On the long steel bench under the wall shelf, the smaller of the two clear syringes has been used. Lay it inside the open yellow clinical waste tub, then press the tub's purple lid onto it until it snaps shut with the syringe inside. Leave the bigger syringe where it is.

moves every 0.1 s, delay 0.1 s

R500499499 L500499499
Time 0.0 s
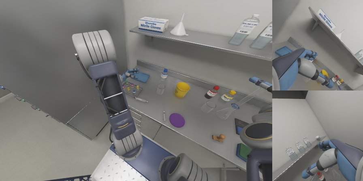C550 R602547296522506597597488479081t513490603i518589604m503590605r489590602e509544199 L503601373599495491491488401081t513510603i518411604m503411605r489410602e472534314

Lm500501500
Li498500500m500516499r500509501
Li496500500m500537488r500536496
Li496500500m501547468r502554473
Li497500500m502535463r502544457
Lr502520462
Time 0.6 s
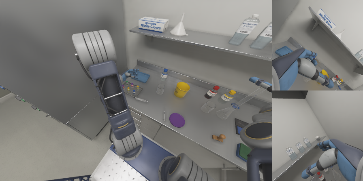C550 R602547296522506597597488479081t513490603i518589604m503590605r489590602e509544199 L503601373599495491491488401065t513510603i514411604m504455584r490457588e472534314

hold
Lm500501494r500501494
Lm500500496r500499496
Lr500499497e495500498
Le488501495
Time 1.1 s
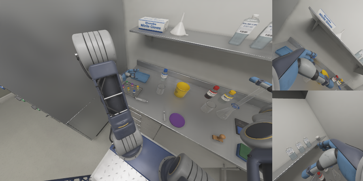C550 R602547296522506597597488479081t513490603i518589604m503590605r489590602e509544199 L503601373599495491491488401061t513511603i513411604m505464563r491466556e471534314

Le483501492
Le482502491
Le481502491
Le481503491
Le480504491
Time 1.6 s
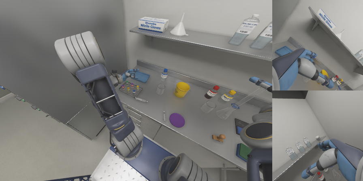C550 R602546296522506597597488479081t513490603i518589604m503590605r489590602e509544199 L504601373599495491490488401061t513511603i513411604m505464563r491466556e462535309

Le479505490
Le478506490
Le477507490
Le475508490
Le474510489
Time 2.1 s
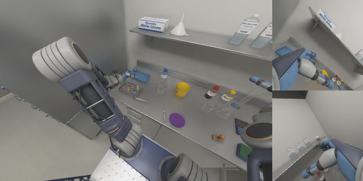C550 R602546296522506597597488479081t513490603i518589604m503590605r489590602e509544199 L504601373599495491491488401061t513511603i513411604m505464563r491466556e450538304

Le473513488
Le471515488
Le470518488
Le469521488
Le468524488
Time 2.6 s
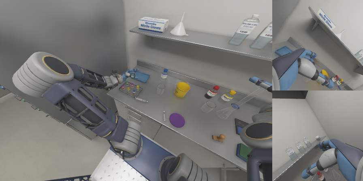C550 R602547296522506597597488479081t513490603i518589604m503590605r489590602e509544199 L504602373599495491490488401061t513511603i513411604m505464563r491466556e437544298

Le468526488
Le469529489
Le470532490
Le472534491
Le475535492
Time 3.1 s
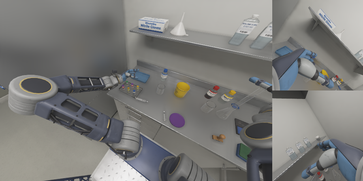C550 R602547296522506597597488479081t513490603i518589604m503590605r489590602e509544199 L504602373599495491491488401061t513511603i513411604m505464563r491466556e418563291

Le477535493
Le480535495
Le483533496
Le486530497
Le489527498
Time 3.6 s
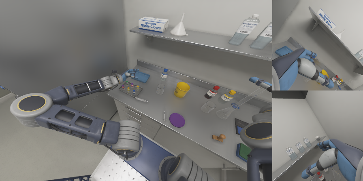C550 R602546296522506597597488479081t513490603i518589604m503590605r489590602e509544199 L503601373599495491491488401061t513511603i513411604m505464563r491466556e408581289

L501500498501501500500t500495501i500505501e491524500
L508502497504502502500t500490499i500511497e494521506
L517505495508504506500t500489495i500514491e497516513
L528509491513507509500t500487489i500513487e500514521
L536512489516509511500t500489488i500510490e503512529
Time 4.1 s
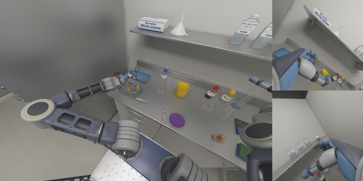C550 R602547296522506597597488479081t513490603i518589604m503590605r489590602e509544199 L508604371599502487487496401042t513499601i513426599m505464563r491466556e405590291

L538514487517510512500t501488491i501510495e506511532
L537515486518510513500t501489496i501510499e507509531
L536517486518509513500t501490499i501505500e511505532
L535518485518509513500t500496500i500505500
L533519484518510513500
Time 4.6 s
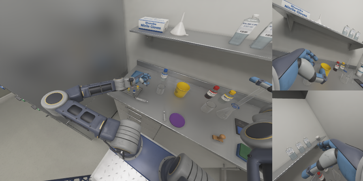C550 R602546296522506597597488479081t513490603i518589604m503590605r489590602e509544199 L530614363591534474465524409018t514482591i514440592m505464563r491466556e409595311

L531519484518510513500i500502500
L530520483518509513500t500499500
L528521483518509512500
L526521483518510512500t500498499i500504499m500500499r500500499
L525521483518510513500i500500499
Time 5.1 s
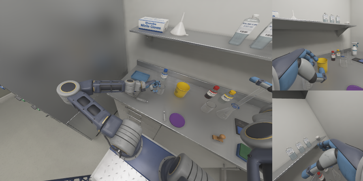C550 R602546296522506597597488479081t513490603i518589604m503590605r489590602e509544199 L545626355575562475443541429015t514481591i514442592m505464563r491466556e419593326

L523522485518509513500i500499500
L522522486517509513500
L520522487517509513500
L519521488518510513500r500500501
L518521490518510512500
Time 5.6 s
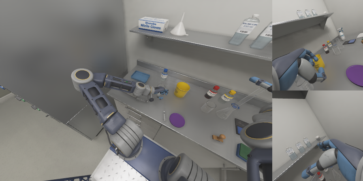C550 R602547296522506597597488479081t513490603i518589604m503590605r489590602e509544199 L556639348554584488422544456015t514480590i514441592m505464562r491466555e435583340

L517520490518510512500
L515520491518509513500
L514519492518509513500
L514518492518509513500e545476511
L513517492518509513500e547477508
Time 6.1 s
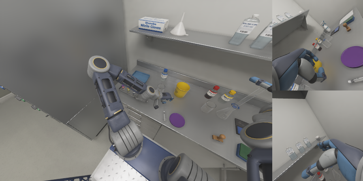C550 R602546296522506597597488479081t513490603i518589604m503590605r489590602e509544199 L563650345535593508408535482015t514480590i514441592m505464562r491466556e452573347

L510516492518510513500e549475503
L508515491518510513500
L507514491518509513500
L506514491518509512500
L504521491516509512500
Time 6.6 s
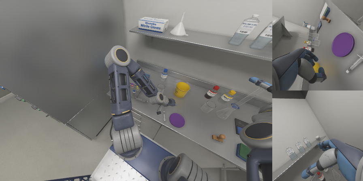C550 R602547296522506597597488479081t513490603i518589604m503590605r489590602e509544199 L568659342516592535401514508015t514480590i514441592m505464562r491466556e479561348

L502530492514508511500e544511508
L499533494509505506500
L494531495
L490524492
L489517490
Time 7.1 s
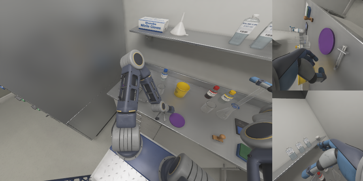C550 R602547296522506597597488479081t513490603i518589604m503590605r489590602e509544199 L566675339510587549402500518015t514480590i514441592m505464562r491466556e496570355

L493510493
L497506497
hold
L499501499
hold
